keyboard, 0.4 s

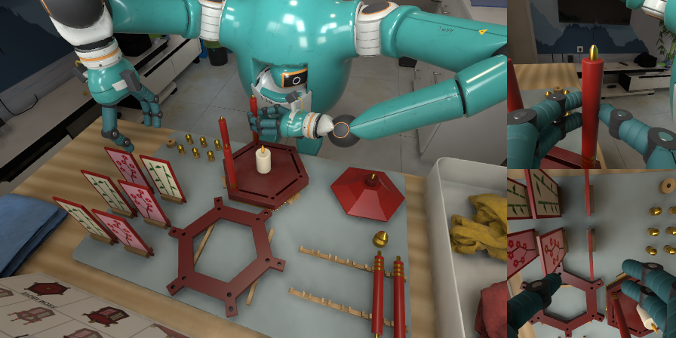R -248 320 401, 0 100 0, 33 0 95, 60, tips 0 -39 145, 12 38 147, -12 38 147. L -21 415 564, -84 16 53, 54 1 84, 11, tips 0 14 144, 12 -14 146, -12 -14 146. Base. Camera 1340, -5 74 67, 100 7 0

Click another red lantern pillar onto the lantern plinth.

L> f3 x11
